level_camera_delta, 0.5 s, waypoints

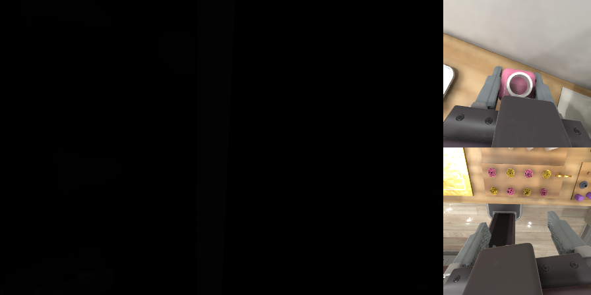R -102 85 475, 0 100 0, 81 0 58, 94. L -597 309 741, -40 72 57, 82 0 58, 48. Base. Camera 376, 1 29 96, 100 -3 0

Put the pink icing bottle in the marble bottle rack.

R499500500 L512457485500504500490 B500500500
